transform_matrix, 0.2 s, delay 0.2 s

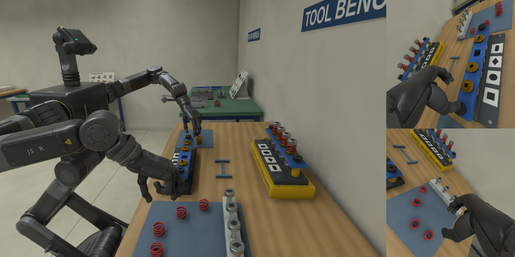R 463 -424 1021, 0 0 -100, 95 30 0, 44, tips 15 17 124, 24 76 125, 7 76 125, -10 41 67, -21 40 59. L 487 124 975, 1 -1 -100, -71 71 -1, 52, tips 15 -13 124, 24 -80 125, 6 -80 125, -9 -41 66, -21 -39 59. Base. Camera 591 -853 1359, -9 93 -35, 100 8 -4
right matrix: -0.301 0.954 0.000 0.463 0.954 0.301 0.000 -0.424 0.000 0.000 -1.000 1.021; gripper: 0.044; thumb: 0.015 0.017 0.124; index: 0.024 0.076 0.125; middle: 0.007 0.076 0.125; ring: -0.010 0.041 0.067; little: -0.021 0.040 0.059
left matrix: -0.706 -0.709 0.006 0.487 -0.709 0.706 -0.011 0.124 0.004 -0.012 -1.000 0.975; gripper: 0.052; thumb: 0.015 -0.013 0.124; index: 0.024 -0.080 0.125; middle: 0.006 -0.080 0.125; ring: -0.009 -0.041 0.066; little: -0.021 -0.039 0.059
base: 0.000 0.000 0.000

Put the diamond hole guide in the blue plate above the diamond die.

right matrix: -0.301 0.954 -0.001 0.463 0.954 0.301 0.000 -0.424 0.000 -0.001 -1.000 1.021; thumb: 0.016 0.017 0.124; middle: 0.007 0.077 0.125
left matrix: -0.706 -0.709 0.005 0.505 -0.709 0.706 -0.001 0.221 -0.003 -0.005 -1.000 0.966; gripper: 0.053; index: 0.024 -0.081 0.125; ring: -0.009 -0.040 0.065
